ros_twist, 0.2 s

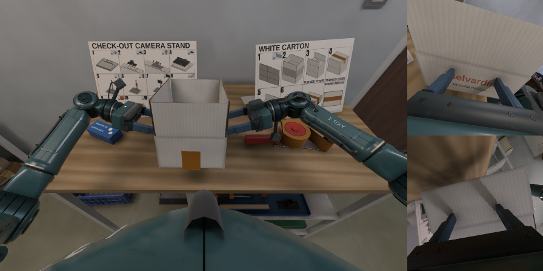R 486 -71 994, -9 96 -27, -95 1 32, 90. L 484 135 996, -9 -96 -27, -95 0 32, 90. Base. Head 0 48. Camera 108 0 1358, 67 0 -74, 0 -100 0

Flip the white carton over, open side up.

right_twist: {linear: {x: -0.003, y: 0.000, z: -0.041}, angular: {x: -0.11, y: -0.49, z: 0.05}}
right_gripper: {position: 0.090}
left_twist: {linear: {x: -0.003, y: 0.002, z: -0.038}, angular: {x: 0.14, y: -0.49, z: -0.02}}
left_gripper: {position: 0.090}
cmd_vel: {linear: {x: 0.000, y: 0.000}, angular: {z: 0.00}}
head: {pan: 0.00, tilt: 0.00}
